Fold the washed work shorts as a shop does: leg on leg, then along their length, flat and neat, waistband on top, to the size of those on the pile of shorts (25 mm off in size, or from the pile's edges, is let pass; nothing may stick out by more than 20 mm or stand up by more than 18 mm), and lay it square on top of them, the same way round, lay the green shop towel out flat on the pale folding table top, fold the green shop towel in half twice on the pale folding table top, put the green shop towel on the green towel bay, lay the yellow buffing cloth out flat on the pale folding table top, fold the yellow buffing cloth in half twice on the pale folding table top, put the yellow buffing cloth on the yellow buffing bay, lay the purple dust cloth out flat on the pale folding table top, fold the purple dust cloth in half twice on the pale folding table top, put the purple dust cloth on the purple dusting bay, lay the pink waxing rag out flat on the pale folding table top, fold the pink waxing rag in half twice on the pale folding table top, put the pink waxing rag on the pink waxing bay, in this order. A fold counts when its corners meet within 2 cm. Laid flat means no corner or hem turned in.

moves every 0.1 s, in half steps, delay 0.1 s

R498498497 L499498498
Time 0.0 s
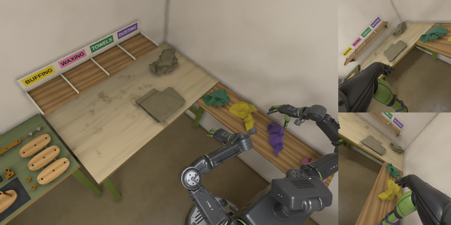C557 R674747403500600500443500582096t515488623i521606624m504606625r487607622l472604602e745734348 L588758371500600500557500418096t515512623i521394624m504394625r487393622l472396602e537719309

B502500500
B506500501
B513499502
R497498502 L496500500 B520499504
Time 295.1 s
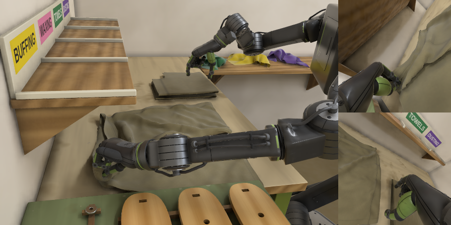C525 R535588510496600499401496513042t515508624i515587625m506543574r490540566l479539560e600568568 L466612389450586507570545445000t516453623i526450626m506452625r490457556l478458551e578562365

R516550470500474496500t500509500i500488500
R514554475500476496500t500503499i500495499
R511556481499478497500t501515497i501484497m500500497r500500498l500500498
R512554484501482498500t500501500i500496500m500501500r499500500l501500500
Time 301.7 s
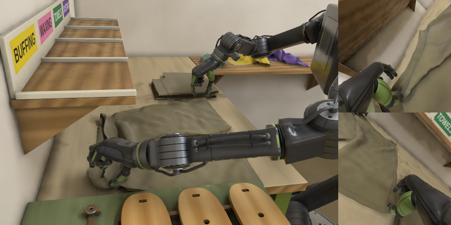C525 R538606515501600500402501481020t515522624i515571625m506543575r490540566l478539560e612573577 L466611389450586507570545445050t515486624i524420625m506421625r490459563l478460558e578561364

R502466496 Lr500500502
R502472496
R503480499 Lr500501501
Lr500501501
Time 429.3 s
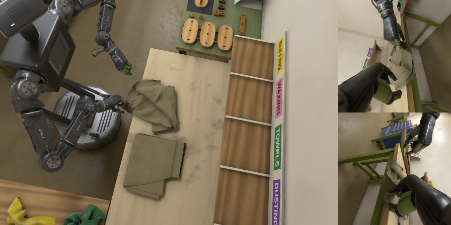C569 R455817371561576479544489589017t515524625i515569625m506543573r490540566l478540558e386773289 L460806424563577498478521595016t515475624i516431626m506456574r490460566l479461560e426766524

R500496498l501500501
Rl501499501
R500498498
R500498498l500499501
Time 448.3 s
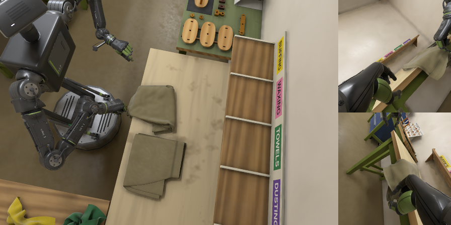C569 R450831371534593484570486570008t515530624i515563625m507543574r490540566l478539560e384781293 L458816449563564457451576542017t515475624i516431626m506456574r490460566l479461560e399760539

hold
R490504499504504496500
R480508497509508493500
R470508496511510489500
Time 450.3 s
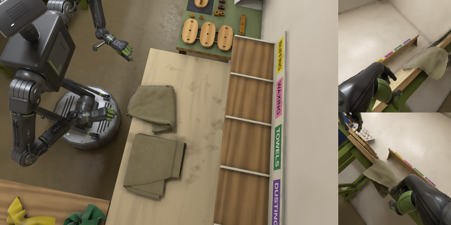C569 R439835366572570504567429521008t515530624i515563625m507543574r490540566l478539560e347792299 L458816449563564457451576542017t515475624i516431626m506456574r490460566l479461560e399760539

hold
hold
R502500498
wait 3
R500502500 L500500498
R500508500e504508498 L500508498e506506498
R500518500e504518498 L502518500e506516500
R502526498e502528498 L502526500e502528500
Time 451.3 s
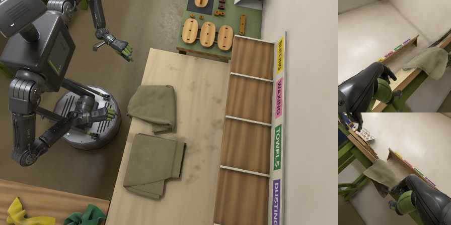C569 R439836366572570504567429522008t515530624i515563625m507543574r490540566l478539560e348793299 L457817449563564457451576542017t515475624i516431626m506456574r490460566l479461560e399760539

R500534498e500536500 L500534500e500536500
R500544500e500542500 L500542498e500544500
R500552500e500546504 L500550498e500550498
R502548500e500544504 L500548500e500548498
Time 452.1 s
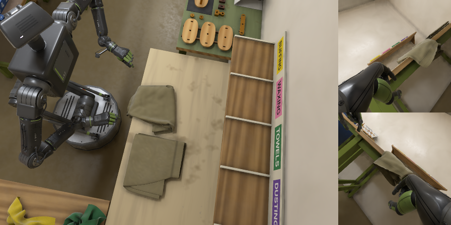C569 R439854366572570504567429521008t515530624i515563625m507543574r490540566l478539560e348810300 L458835449563564457451577542017t515475624i516431626m506456574r490460566l479461560e400778539

R502538500e500540500 L500538500e500538500
R502540500e500542500 L500540498e500540500
R500540500e500540500 L502538498e500540500
R500540498e500540500 L502538500e500540500
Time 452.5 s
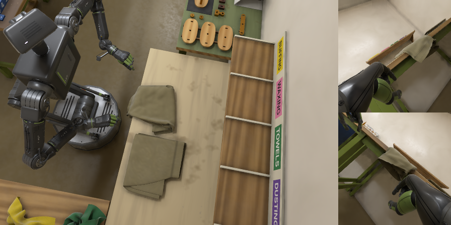C569 R439864366572570504567429521008t515530624i515563625m507543574r490540566l478539560e348821300 L458845449563564457451576542017t515475624i516431626m506456574r490460566l479461560e400789539

R502540498e500540500 L500540500e500540500
R502540500e500540500 L500540498e500540500
R500538500e500538500 L502538498e500540500
R500534500e500538498 L502536500e500536500
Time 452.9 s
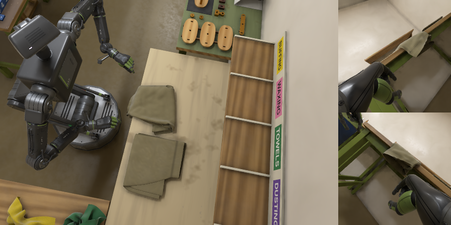C569 R439871366572570504567429522008t515530624i515563625m507543574r490540566l478539560e348827300 L457853449563564457451576542017t515475624i516431626m506456574r490460566l479461560e400795539

R500538498e500540498 L500538500e500538500
R502544498e500542500 L500542498e500542500
R502544498e500542502 L502542498e500542500
R502538500e500540500 L502538500e500540500
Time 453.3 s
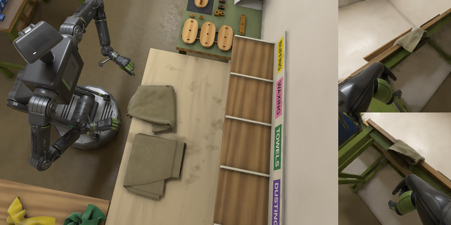C569 R439881366572570504567429522008t515530624i515563625m507543574r490540566l478539560e348838300 L457862449563564457451576542017t515475624i516431626m506456574r490460566l479461560e400806539

R500538500e500540500 L502538500e500540500
R500538500e500540500 L500538500e500540500
R500540498e500540500 L502540498e500542500
R502540498e500542500 L502540498e500542500
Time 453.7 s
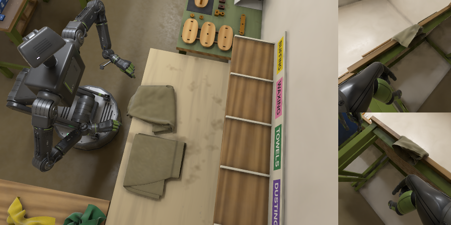C569 R439888366572570504567429521008t515530624i515563625m507543574r490540566l478539560e348845300 L458870449564564457451577542017t515475624i516431626m506456574r490460566l479461560e400813539

R502536498e500540498 L500536498e500538502
R500528500e500536496 L500528500e500530502
R500518500 L502518500
R502508500e500510500 Le500508500
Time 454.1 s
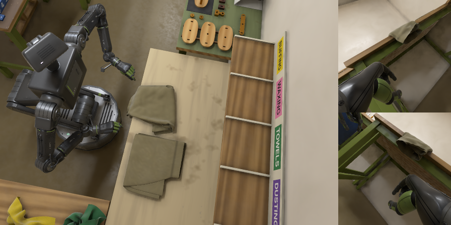C569 R439896366572570504567429522008t515530624i515563625m507543574r490540566l478539560e348853299 L457878449563564457451576542017t515475624i516431626m506456574r490460566l479461560e400821539

hold
hold
hold
hold
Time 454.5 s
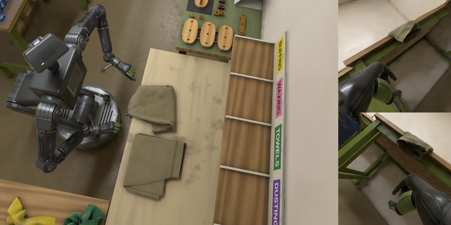C569 R439897366572570504567429521008t515530624i515563625m507543574r490540566l478539560e348855299 L458878449563564457451577542017t515475624i516431626m506456574r490460566l479461560e400822539

R500496498502500494500t500497500i499503500 L498500494496500496500t500505500i499495500
R500488496505500486500 L497498488493498489500
R500482498507500480500t500498500i500503500 L495496480487498483500
R500480498510500475500 L496492476483498481500
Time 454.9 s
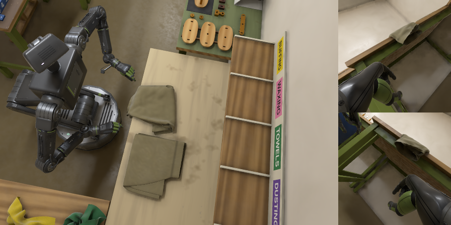C569 R439894366578563506561423519011t515528624i515565625m507543574r490540566l478539560e347855299 L457878447568557454456582537023t515480624i515427626m506456574r490460566l479461560e400827538

R502474498510500471500 L496490472481498477500
R502470498510500467500 L496488470482498475500
R502468498512500465500 L496488468480498475500
R504468500512500467500 L498488468480498475500
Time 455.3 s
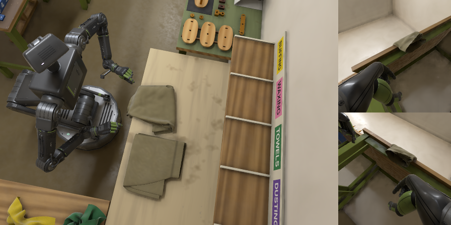C569 R440888366589545510543411513012t515528624i515566625m507543574r490540566l478539560e347856300 L456875441577539449470592525024t515480624i515426626m506456574r490460566l479461560e400835534

R506466502512500467500 L496488468480498475500
R506466504512500467500 L496486466480498475500
R506464502512500467500 L498488468480496475500
R506462500510500465500 L500488468480496473500
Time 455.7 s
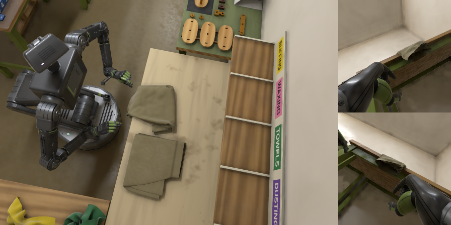C569 R441880366597520513520402505012t515528624i515566625m507543574r490540566l478539560e350859303 L456871434583516446488599510024t515480624i515426626m506456574r490460566l479461560e400847527

R508462501506500464500 L500486466484498473500
R508464501500498466500 L500484464488500471500
R510462503496496466500 L500484464490500469500
R512458505494496466500 L504484464492500467500
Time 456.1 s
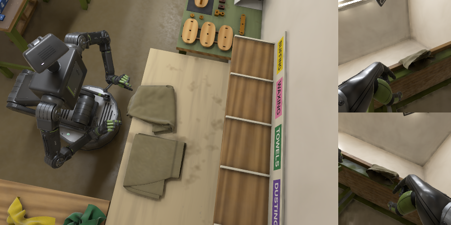C569 R442871367599494515493400502012t515528624i515566625m507543574r490540566l478539560e355863307 L455867427584491447509600499024t515480624i515426626m506456574r490460566l479461560e402858517

R512458505494496466500 L506482466494500468500
R510458505492496465500 L506480468494500468500
R510458507492496465500 L504478468494500466500
R512460505494496466500 L504478466496500468500
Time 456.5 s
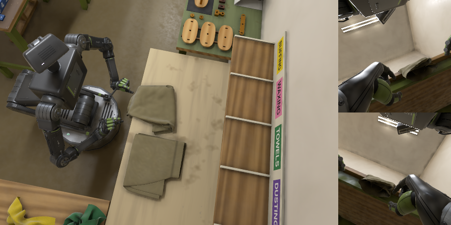C569 R444861368593469519468406507012t515528624i515566625m507543574r490540566l478539560e361864308 L456862419579468448534594493024t515480624i515426626m506456574r490460566l479461560e407864507

R512462503494498468500 L504478468496500470500
R512466505494498472500 L504478472496500474500
R510472503495498478500 L503482478495502480500
R508478501497498484500 L501488482497502484500
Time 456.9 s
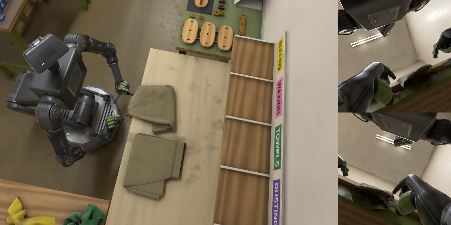C569 R446852369583448522445417510012t515528624i515566625m507543574r490540566l478539560e371865310 L456857413569449450554583490024t515480624i515426626m506456574r490460566l479461560e414867497

R504486500499498492500 L501494490
L500498496500500498500
hold
hold
hold
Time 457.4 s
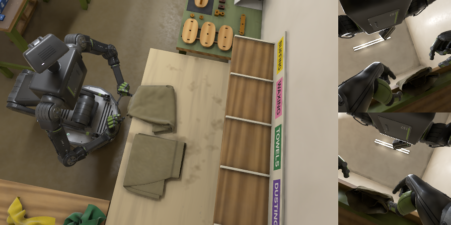C569 R446850369581446523442419510012t515528624i515566625m507543574r490540566l478539560e372864309 L456856411567446450558581490024t515480624i515426626m506456574r490460566l479461560e415867495

hold
L502500502
hold
hold
L502498500
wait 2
R502494500
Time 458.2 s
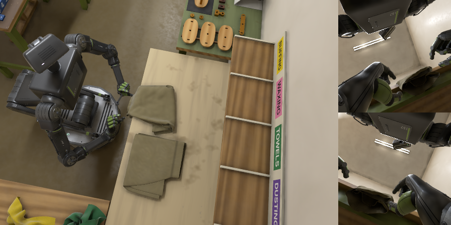C569 R446850369581446523442419510012t515528624i515566625m507543574r490540566l478539560e372864309 L457856411567446450557581490024t515480624i515426626m506456574r490460566l479461560e415867495

R504488500
R510478503
R514472505
R516470505
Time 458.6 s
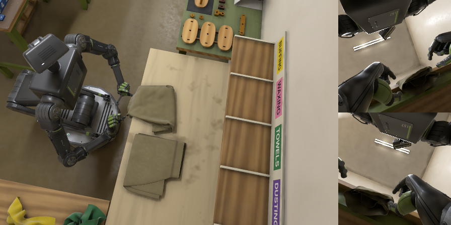C569 R448846370581446523442419510012t515528624i515566625m507543574r490540566l478539560e373864309 L457856411567446450558581490024t515480624i515426626m506456574r490460566l479461560e415867495

R514470505498500498500
R516472505
R518472503500500500500
R520472503
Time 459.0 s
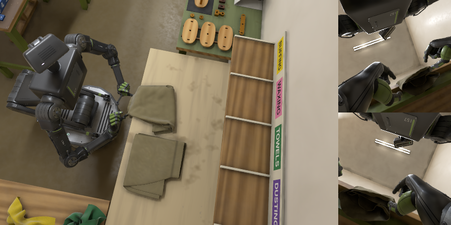C569 R452840371580445524442419511012t515528624i515566625m507543574r490540566l478539560e375862308 L457856411567446450557581490024t515480624i515426626m506456574r490460566l479461560e415867495

R520474503
R516480503
R510486503
hold
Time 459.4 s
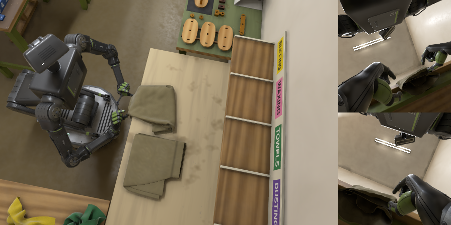C569 R455836371580445524442419510012t515528624i515566625m507543574r490540566l478539560e377862308 L457856411567446450557581490024t515480624i515426626m506456574r490460566l479461560e415867495

R502496500
hold
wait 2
R508494503t500505500i500495500
R518490505
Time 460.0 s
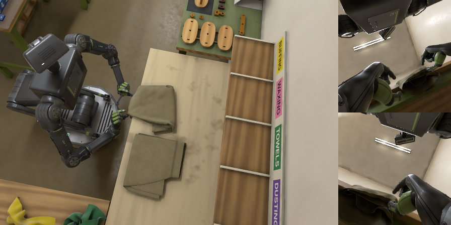C569 R456835371580445524442419510010t515528624i515565625m507543574r490540566l478539560e378862308 L457856411567446450557581490024t515480624i515426626m506456574r490460566l479461560e415867495

R522490507t500505500i500495500
R517492509t500504500i500495500
R510494505t500504500i500495500
Rt500504500i501495500
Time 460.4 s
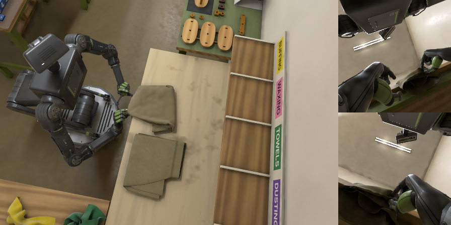C569 R459833373580445524442419510002t515534624i516559626m507543574r490540566l478539560e381862309 L457856411567446450557581490024t515480624i515426626m506456574r490460566l479461560e415867495

R500498500t500504500i501494500
Rt500504500i501494500
Rt500504500i501494499
Rt500504500i501494498
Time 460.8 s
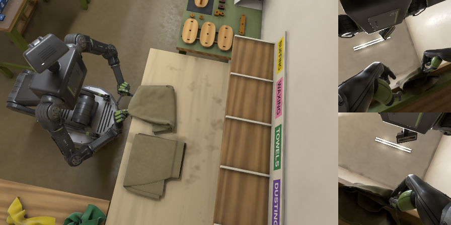C569 R459833373580445524442419510000t515538625i517553626m507543574r490540566l478539560e381862309 L457856411567446450557581490024t515480624i515426626m506456574r490460566l479461560e415867495

Rt500505500i501494498
Rt500507500i500496499
Rt500507500
Ri500499500
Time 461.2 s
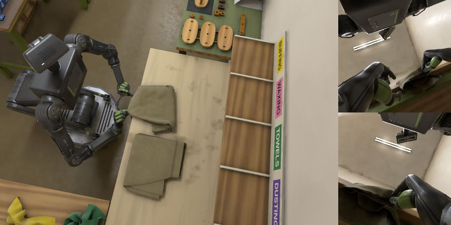C569 R459833373580445524442419510000t514541626i517550625m507543574r490540566l478539560e381862309 L457856411567446450557581490024t515480624i515426626m506456574r490460566l479461560e415867495

Rt501508497i501494498m500500499l501500499
Rt502513496i502489496m500500497r500500497l500500497
Rt502514495i502487495l501500497
Rm500500497r500500497
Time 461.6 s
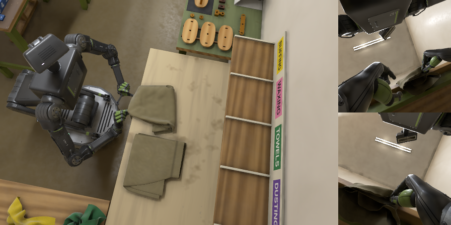C569 R459833373580445524442419510000t514543625i517550625m507543572r490540564l479539558e381862309 L457856411567446450557581490024t515480624i515426626m506456574r490460566l479461560e415867495

Rt502515495m500500497r500500497l501501498
Rm500500497l500500498
Rm500500497r500500497l500500498
Rm500500497r500501497l500500498
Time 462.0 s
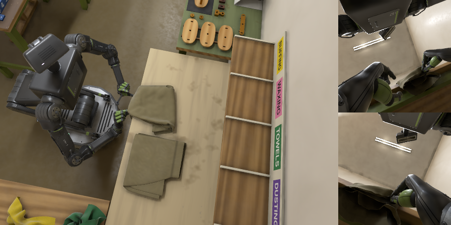C569 R459833373580445524442419510000t513543625i517549625m507543569r490540561l479540555e381862309 L457856411567446450557581490024t515480624i515426626m506456574r490460566l479461560e415867495

Rm500500497l500501498
Rm500500497r500501497l500501498
Rm500500497l500501498
R498502500m500501498r500501498
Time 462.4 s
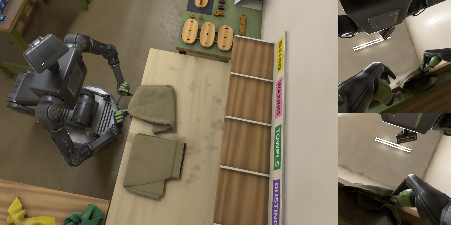C569 R459833373580445524442419510000t513543625i517549625m507544565r490541557l479541553e381862309 L457856411567446450557581490024t515480624i515426626m506456574r490460566l479461560e415867495

R496506500l500501499
R492510499m500501499r500502499
R490514499
R488516501500502500500
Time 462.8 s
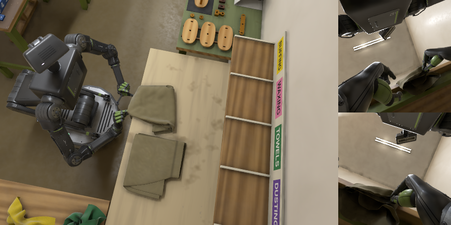C569 R458835373580445524442419510000t513543625i517549625m507545563r490543556l478542551e380862309 L457856411567446450557581490024t515480624i515426626m506456574r490460566l479461560e415867495

R490516501
R490516499
R492518497e490508505
R494518498
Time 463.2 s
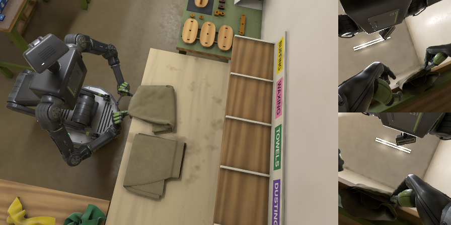C569 R456839372581445523442419511000t513543625i517549625m507545563r490543556l478542551e379863310 L457856411567446450557581490024t515480624i515426626m506456574r490460566l479461560e415867495

R498516500
R498514500
R496510500
Rt503501499i500501500m500500501r499499501l500499501
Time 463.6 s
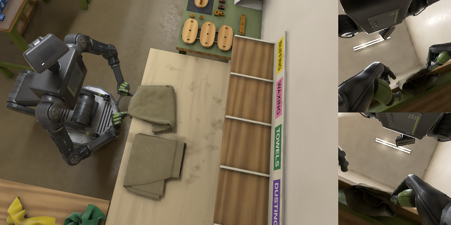C569 R455843372580445523442419511000t513543625i517549625m507545563r490543556l478542551e378865311 L457856411567446450557581490024t515480624i515426626m506456574r490460566l479461560e415867495

Rt503500499m500499505r500498505l501498504
Rt503505498i501496499m500499507r500498506l501498505
Rt502511496i502489496m500499504r500499503l501499503
Rt502512496m500500499r500501499l500501499
